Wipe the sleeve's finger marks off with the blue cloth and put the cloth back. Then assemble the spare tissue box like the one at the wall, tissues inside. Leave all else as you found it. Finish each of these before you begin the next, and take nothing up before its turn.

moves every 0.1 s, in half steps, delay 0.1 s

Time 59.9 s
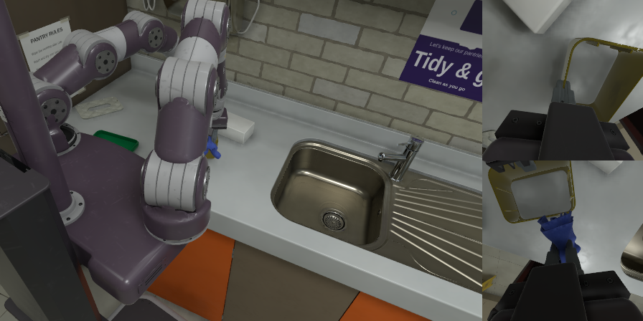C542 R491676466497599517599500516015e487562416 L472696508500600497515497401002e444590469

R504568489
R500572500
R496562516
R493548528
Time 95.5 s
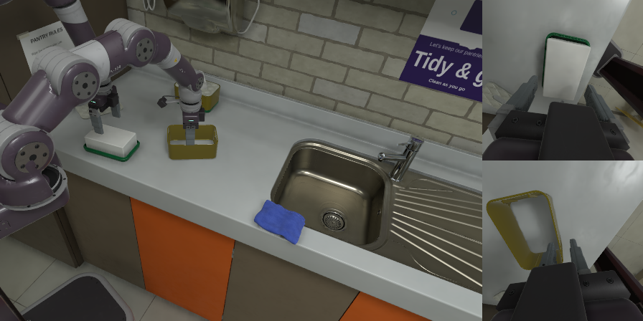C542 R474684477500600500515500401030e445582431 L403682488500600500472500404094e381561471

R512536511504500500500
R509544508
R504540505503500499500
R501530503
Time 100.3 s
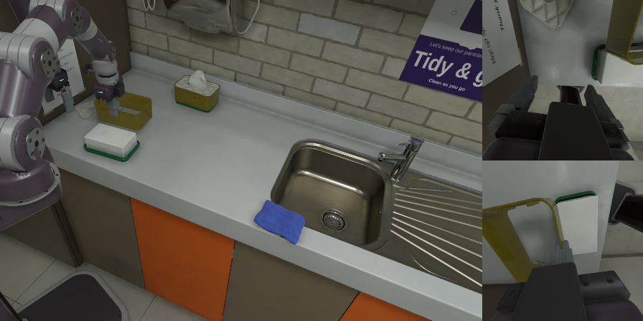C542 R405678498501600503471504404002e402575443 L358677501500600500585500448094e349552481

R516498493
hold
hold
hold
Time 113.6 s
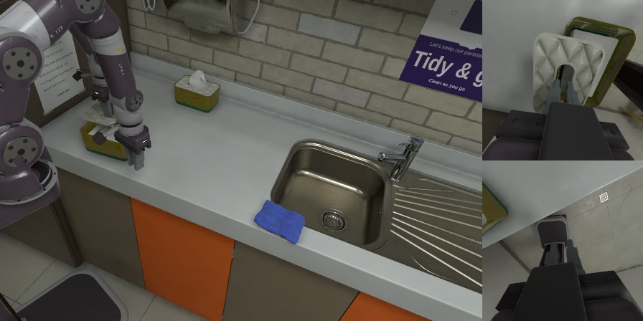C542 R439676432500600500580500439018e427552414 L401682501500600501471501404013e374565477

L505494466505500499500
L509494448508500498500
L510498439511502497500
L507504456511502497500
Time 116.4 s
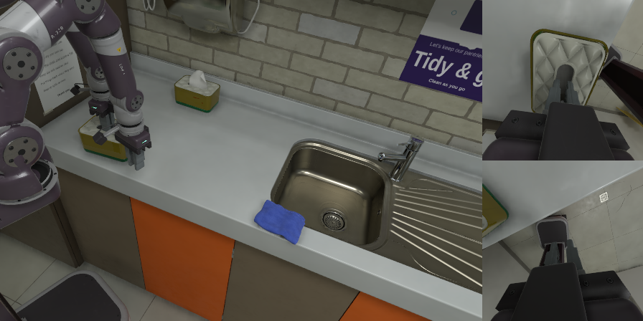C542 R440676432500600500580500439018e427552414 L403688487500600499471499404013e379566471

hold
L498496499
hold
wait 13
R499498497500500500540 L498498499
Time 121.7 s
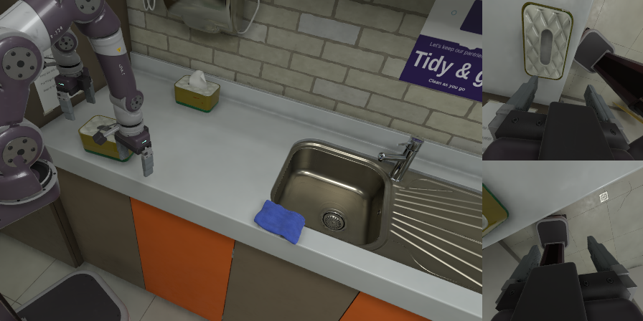C542 R439676432500600500580500439094e427552414 L388662477501600500471500404094e360544458

done
